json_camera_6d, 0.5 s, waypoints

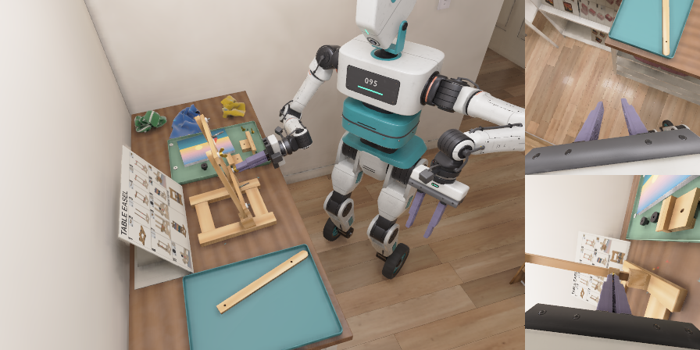R -85 -28 1373, -91 41 0, 28 61 74, 3. L 429 144 1008, -10 83 54, -69 -45 56, 42. Base. Camera 1042, -9 -72 -69
{"right": {"position": [-0.085, -0.028, 1.373], "rotation": [-0.308, -0.676, 0.670, 0.277, 0.610, 0.743], "gripper": 0.003}, "left": {"position": [0.429, 0.144, 1.008], "rotation": [-0.714, 0.320, -0.624, -0.693, -0.451, 0.562], "gripper": 0.042}, "base": [0.000, 0.000, 0.000]}

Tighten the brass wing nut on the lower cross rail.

{"right": {"position": [-0.084, -0.027, 1.374], "rotation": [-0.309, -0.677, 0.668, 0.283, 0.605, 0.744], "gripper": 0.043}, "left": {"position": [0.429, 0.145, 1.008], "rotation": [-0.714, 0.320, -0.623, -0.693, -0.451, 0.562], "gripper": 0.042}, "base": [0.000, 0.000, 0.000]}
